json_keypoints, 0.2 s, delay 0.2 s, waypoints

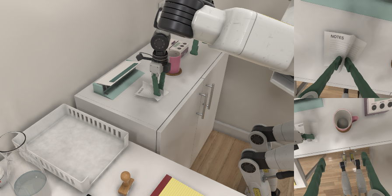R 510 46 983, 0 0 -100, 0 -100 0, 124. L 609 239 816, 1 0 -100, 3 -100 0, 12. Camera 170 1057 1469, 42 -68 -60, -85 -52 0
{"right": {"points": [510.2, 45.8, 1103.4, 510.3, 117.8, 983.5, 510.3, -26.2, 983.4]}, "left": {"points": [608.7, 238.6, 935.5, 609.8, 223.1, 815.5, 608.9, 255.0, 815.6]}}

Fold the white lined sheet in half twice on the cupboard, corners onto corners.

{"right": {"points": [510.4, 45.7, 1103.1, 510.5, 117.7, 983.1, 510.5, -26.3, 983.1]}, "left": {"points": [607.8, 241.1, 940.1, 608.2, 227.6, 820.1, 607.5, 254.5, 820.1]}}
